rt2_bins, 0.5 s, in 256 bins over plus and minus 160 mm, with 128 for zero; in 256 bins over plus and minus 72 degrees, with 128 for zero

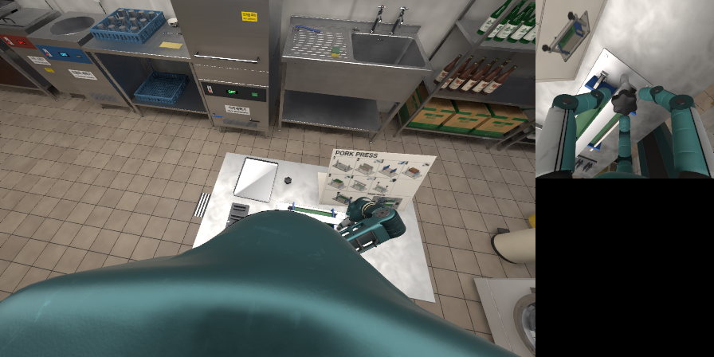R 348 -287 141, -1 0 -100, -99 -12 1, 48, tips 0 -32 152, 28 16 152, -28 16 152. Base. Camera 94 11 865, 47 8 -88, 17 -99 0

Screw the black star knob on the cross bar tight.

0 129 128 128 128 128 171 171 128 128 128 128 128 128 128 128 128 128 128 128
